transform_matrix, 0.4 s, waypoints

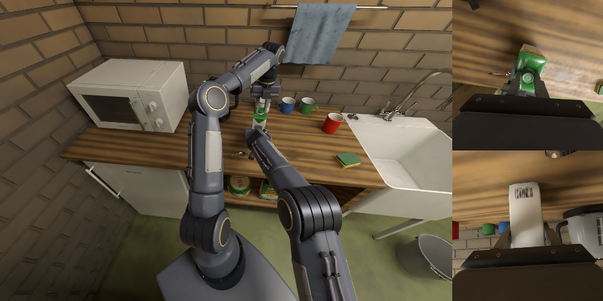R 512 434 87, 65 53 -55, -63 78 0, 60. L 527 446 209, 0 -1 -100, 77 -64 0, 26. Camera 22 65 617, 42 52 -75, 78 -62 0
right matrix: -0.427 -0.630 0.649 0.512 -0.344 0.777 0.528 0.434 -0.837 0.002 -0.548 0.087; gripper: 0.060
left matrix: 0.641 0.768 -0.002 0.527 0.767 -0.641 -0.009 0.446 -0.008 0.004 -1.000 0.209; gripper: 0.026

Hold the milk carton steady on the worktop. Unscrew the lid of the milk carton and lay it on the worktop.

right matrix: -0.423 -0.625 0.656 0.512 -0.342 0.781 0.524 0.435 -0.839 -0.003 -0.543 0.087; gripper: 0.053
left matrix: 0.640 0.769 0.004 0.526 0.769 -0.640 0.002 0.447 0.005 0.002 -1.000 0.209; gripper: 0.000
